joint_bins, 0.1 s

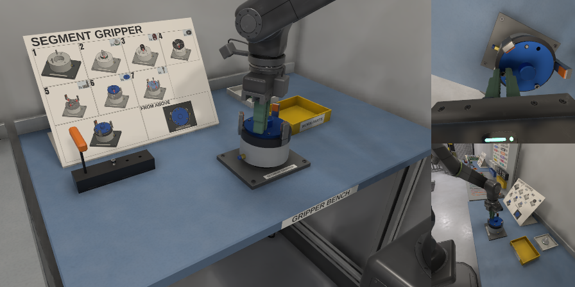R joints -29 25 98 0 57 1, 452 142 118, 0 0 -100, 47 -88 0, 9. Torso joints 438. Base. Camera -38 579 459, 72 -48 -51, -55 -84 1

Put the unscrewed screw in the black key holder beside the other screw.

128 128 127 128 129 87 0 128 128 128 128
